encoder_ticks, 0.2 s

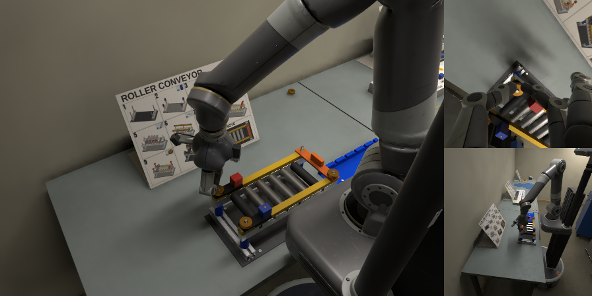R joints -26 6 13 133 -17 46 79, 360 229 949, 4 -1 -100, 67 -75 3, 6, tips 0 -15 171, 30 109 169, 0 15 175, -30 108 171. Torso joints 730. Base. Camera -180 523 1635, 64 -38 -67, -52 -85 -1
1749,2118,2194,3559,1856,2572,2946,6,0,-15,171,30,109,169,0,15,175,-30,108,171,730,0,0,2048

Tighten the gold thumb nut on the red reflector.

1748,2124,2194,3566,1852,2577,2951,39,0,-34,176,30,120,160,0,31,178,-30,121,161,729,0,0,2048
